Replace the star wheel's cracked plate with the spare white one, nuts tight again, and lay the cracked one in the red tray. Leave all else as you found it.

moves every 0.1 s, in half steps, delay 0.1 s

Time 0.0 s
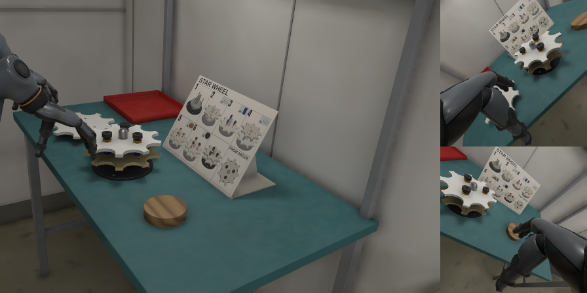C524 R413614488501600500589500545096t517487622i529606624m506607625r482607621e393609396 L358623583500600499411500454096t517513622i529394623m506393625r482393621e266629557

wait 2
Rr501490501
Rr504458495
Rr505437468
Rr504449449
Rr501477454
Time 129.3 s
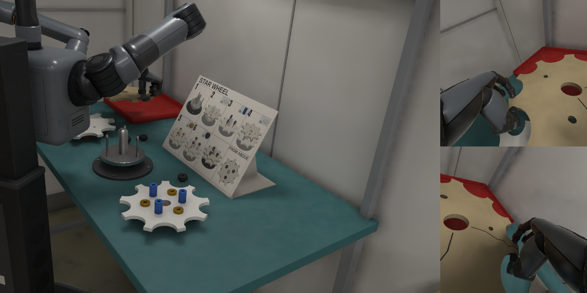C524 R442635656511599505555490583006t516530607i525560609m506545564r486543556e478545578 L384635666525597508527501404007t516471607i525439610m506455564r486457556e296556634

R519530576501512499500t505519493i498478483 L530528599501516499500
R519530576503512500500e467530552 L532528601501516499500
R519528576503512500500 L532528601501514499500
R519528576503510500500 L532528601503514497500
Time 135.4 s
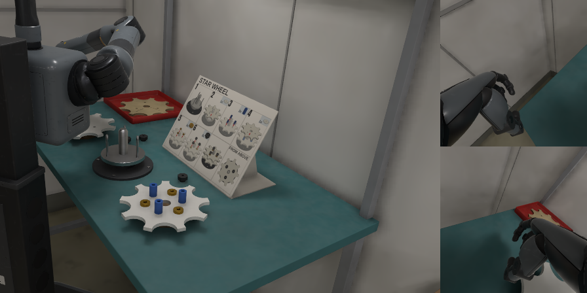C524 R359650669485598508548500588021t517520608i526572609m506544575r487540566e428564611 L301650673517598506536500407021t517480608i526428609m506456575r487460567e254563582

B491500487
B482500473
L504496496 B473501462
R504496493 B465501455
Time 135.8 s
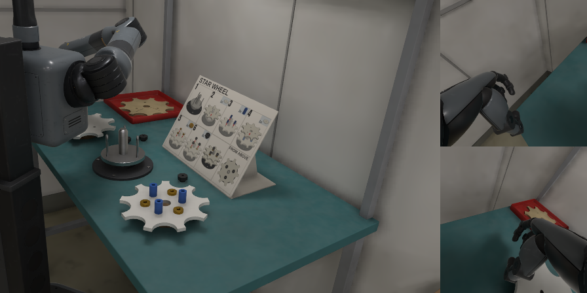C524 R363650667485599508551500586021t517520608i526572609m506544575r487540566e431564604 L305651673517598505532499405021t517480608i526428609m506456575r487460567e256563585

B458501447
L499498499 B454502440
B453502434
B453502433
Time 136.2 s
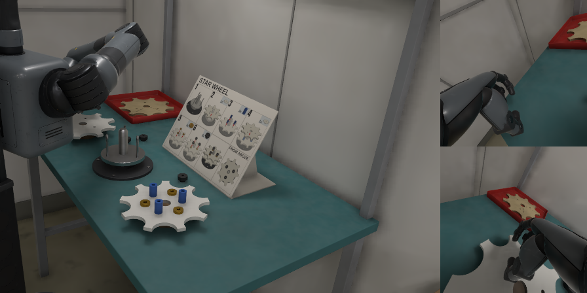C524 R382650647487598511567500574021t517520608i526572609m506544575r487540566e435564576 L327650665518598502513500401021t517480608i526428609m506456575r487460567e260563588

R503500500 B456502436
B460501442
B466501451
R497500503 B474500463
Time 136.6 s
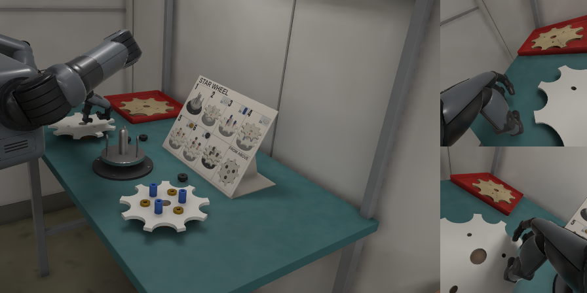C524 R397650624490598514581500559021t517520608i526572609m506544575r487540566e435563543 L347650653518598499493500400021t517480608i526428609m506456575r487460567e265563592

L499502501 B483499476
R500502506 L500504503 B492499490
L499504504
hold
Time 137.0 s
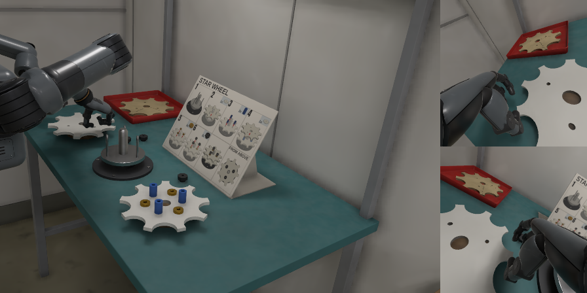C524 R401650614491598515585500552021t517520608i526572609m506544575r487540566e432563530 L352650646518598497485500401021t517480608i526428609m506456575r487460567e267563592

hold
R499500499
hold
hold
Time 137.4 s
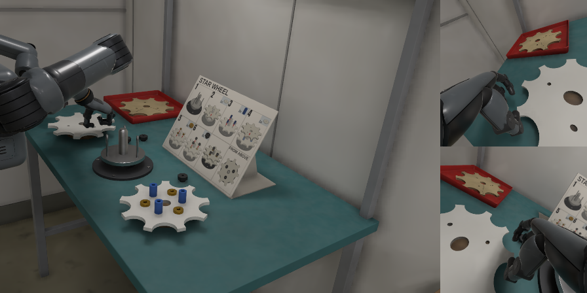C524 R401650614491598515585500553021t517520608i526572609m506544575r487540566e432564530 L353650647517598497485500401021t517480608i526428609m506456575r487460567e267563592

hold
hold
hold
R503512494 L500514494 B500500500
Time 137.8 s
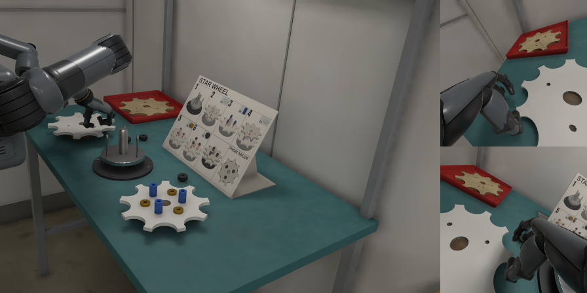C524 R401650614491598515585500552021t517520608i526572609m506544575r487540566e432564530 L353650647517598497485500401021t517480608i526428609m506456575r487460567e267563592

R504526490503500500500 L500528492
R504534493 L500536494
R504534496 L500536497
R501530499 L500532497
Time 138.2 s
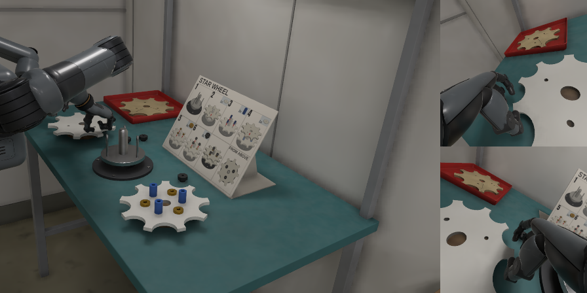C524 R402655613491598516585499552021t517520608i526572609m506544575r487540566e432565531 L353655646517598497484500401021t517480608i526428609m506456575r487460567e269563594

R501524499 L500524497
R500514497 L499514499
hold
R500500500
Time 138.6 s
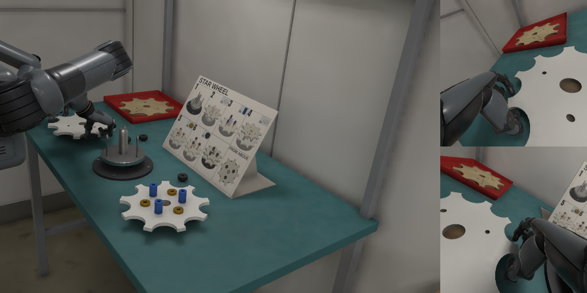C524 R402660613491598516585500552021t517520608i526572609m506544575r487540566e432568531 L353661645517598497485500401021t517480608i526428609m506456575r487460567e271564597

hold
Rt501501500i500497500 L501500499t500497500i500503500
Rt500507500i499491500 Lt500492500i499508500
Rt500511500i499488500 Lt500488500i499512500
Rt500510500i499488500 Li499512500
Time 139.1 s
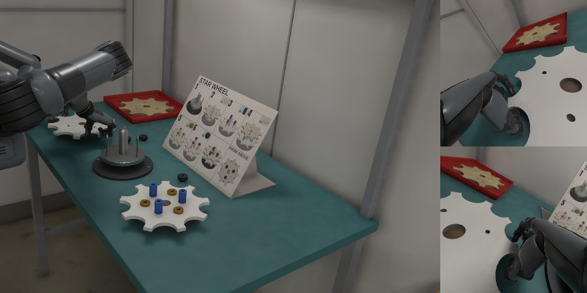C524 R402660613491598516585500552020t517521608i526571609m506544575r487540566e432568531 L353661645517598497485500401019t517478608i526430609m506456575r487460567e271564597

Rt500507500i499494500 Lt500496500i499505500
Rt501498498i500496497 Lt501499497i499507495m500500499r500500499
Rt502506495i499488492m500500497r500500498 Lt502490494i499514490m500500497r500500497
Rt503515491i499482487r500500497 Lt503482490i498519486
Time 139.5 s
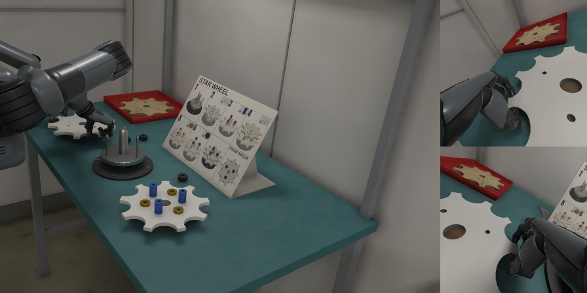C524 R402660613491598516585499552008t517528609i525562610m506544575r487540566e432568531 L353661645518598497485500401008t517472608i525438610m506456575r487460567e271564597

Rt503519491i499482488m500500497 Lt503482492i499517489m500500497r500500497
R499496499501500499500t503520491i498479488m500500497r500500497 L500494500t503480491i498520488m500500497r500500497
R499492499504500499500t503520491m500500497r500500497 L499490499504500499500m500500497r500500497
R500480500t504520491i498479487m500500497 L499480499t504480491m500500497r500500497
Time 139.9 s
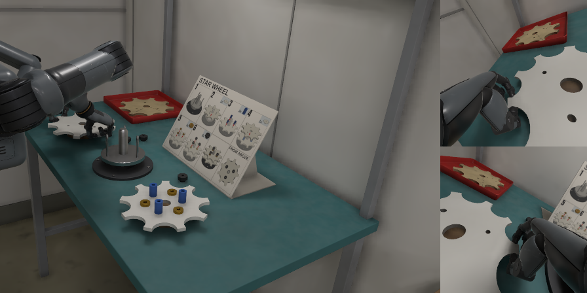C524 R402660613491598516585500552006t516529606i525560608m506544571r487540563e432568532 L353661645517598497485500401006t517471606i525440608m506456571r487460563e271564597

R501464499m500500497r500500497 L500466500m500500497r500500497
R501442499 L501442499500502500500
R503424497m500500497r500501497 L501422496m500500497r500499498
R510412487 L510412487
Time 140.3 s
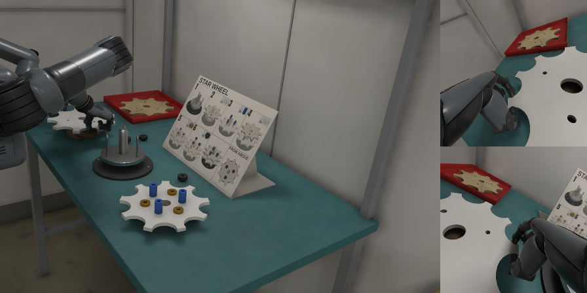C524 R402653613491598518585498552006t516529607i525559609m506544567r487540559e433564530 L353653646518598499485501401006t516470607i525440608m506456567r487460559e268563593

R523408475 L524408476e482504476
R543422461m500501498r500501499 L541424459m500499498r500499499
R558442445 L558442445
R568462435 L570464434
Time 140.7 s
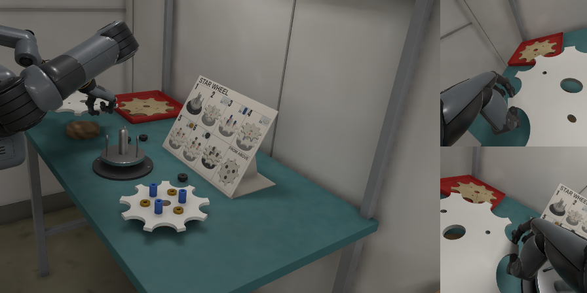C524 R405636609492598518585498552006t516529607i525559609m506544565r487541558e439553521 L356637642518598499485501401006t516470607i525440608m506456565r487459558e265563588

R574478433 L574478430
R574486430 L575486428
R573488428 L574488430
R573488428 L573488428
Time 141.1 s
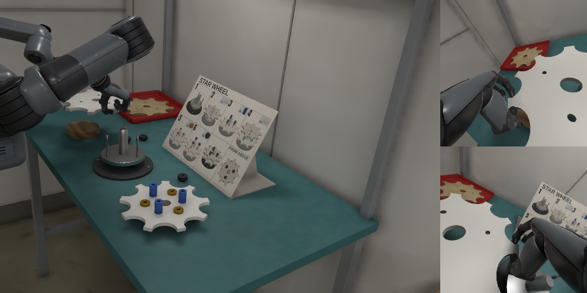C524 R422628593491598518585498552007t516529607i525559609m506545564r487542557e451547504 L374629626518598499485501401007t516470607i525440608m506455563r487458557e274561599

R573488428 L573486428e594484556
R574488430 L574488430e604480549
R575488428 L575488428e614480542
R574488427 L573488426e617484530
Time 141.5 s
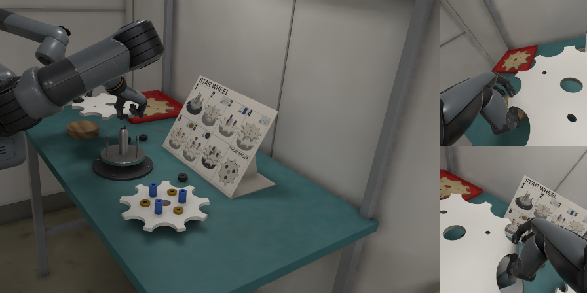C524 R438626578492598518585498552007t516529607i525559609m506545564r487542557e458546483 L390627611518598499485501401007t516470607i525440608m506455563r487458557e294558611

R568490424 L567490425500502500500e616486518
R551498421 L553498423
R534506421 L534506421
R507512436 L506514435
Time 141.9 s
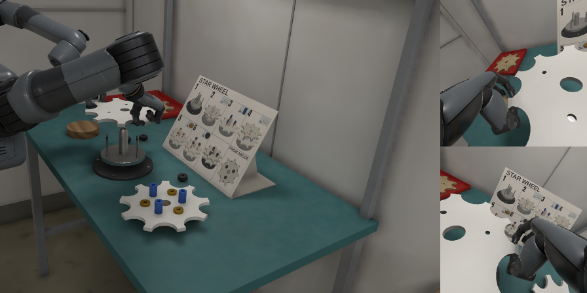C524 R453624562492598518585498552007t516529607i525559609m506545564r487542557e460548460 L405625594518598498484501401007t516471607i525440608m506455563r487458557e319555616

R485518456e490502467 L485520456
R482522479e496498493 L482522479
R489520494e501502501 L489522494
R497512500 L497512500
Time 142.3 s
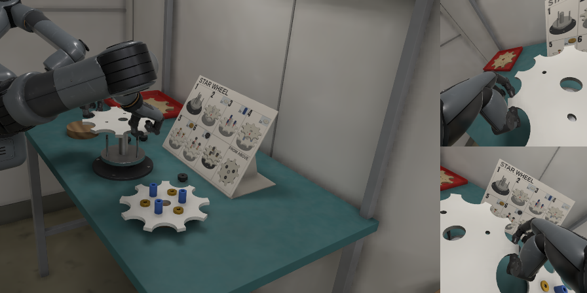C524 R453628551492598518585498552007t516529607i525559609m506545564r487542557e459550450 L404629584518598499484502401007t516471607i525440608m506455563r487458557e329556616

R501504499
L500498497500502500500
hold
hold
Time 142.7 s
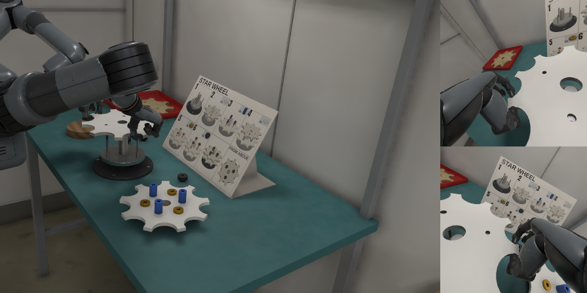C524 R452630551492598518585498552007t516529607i525559609m506545564r487542557e459551450 L404631584518598498484501401007t516471607i525440608m506455563r487458557e329556616

hold
hold
hold
hold
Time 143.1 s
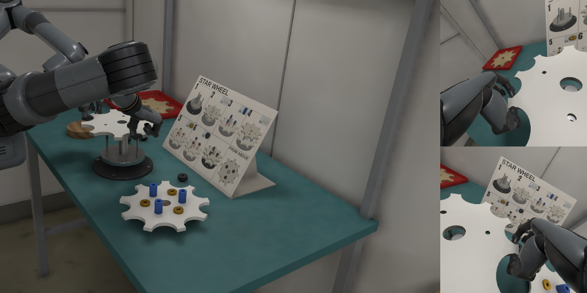C524 R452630551492598518585498552007t516529607i525559609m506545564r487542557e459551450 L404631584518598498484501401007t516471607i525440608m506455563r487458557e329556616

hold
R501508499 L501508501
R504516499 L504516501
R504520499 L503520500
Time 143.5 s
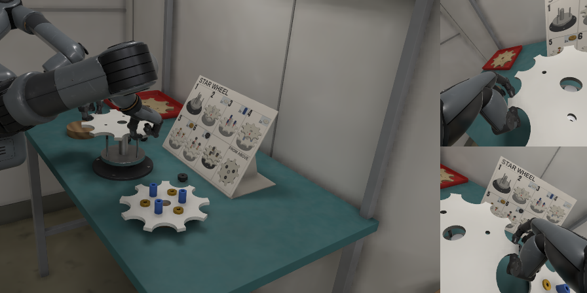C524 R452630551492598518585498552007t516529607i525559609m506545564r487542557e459551450 L404631584518598498484501401007t517471607i525440608m506455563r487458557e329557616

R503522500 L501522499500502500500
R500522500 L500522500
R499524499 L499524501
R499530499 L497532500
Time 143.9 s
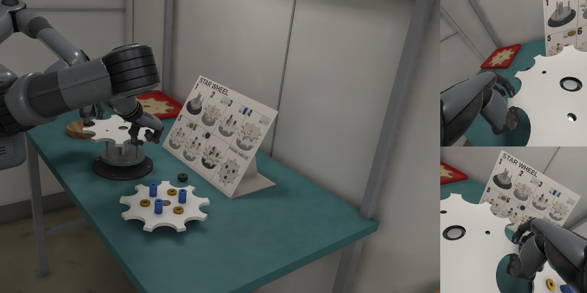C524 R453635551492598518585498552007t516529607i525559609m506545564r487542557e460552452 L405637584518598498483501401007t517471607i525440608m506455563r487458557e332559617

R499538499 L499540499
R500546500 L500546500
R500550500500500500500 L500550500
R500548500 L499548499
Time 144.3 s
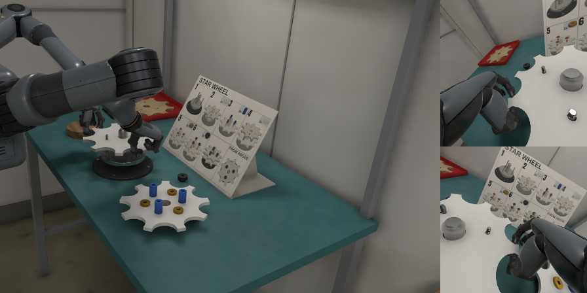C524 R453644551492598518585498552007t516529607i525559609m506545564r487542557e462555456 L405645584518598498483501401007t517471607i525440608m506455563r487458557e335563617

R500542497 L499542499
R500532497t505520490i498479485r500501499e506508520 L499532499e516512499
R500520497e503504514 L499520499
R500508500 L497508500
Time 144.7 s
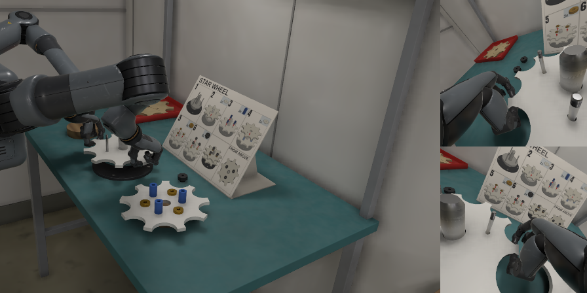C524 R453654551491598517586498552007t516529607i525559609m506545564r487542557e464558461 L405655584518598498483501401007t517471607i525440608m506455563r487458557e339568618

L497502500
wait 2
R500500500t504516494i499483490 L500500500500500500500t503485494i499516491r500499499
Rt501506498i499494497 Lt501495498i500506497r500499500
Rt500499500i500500501 Lt500501500i500500501r500501500
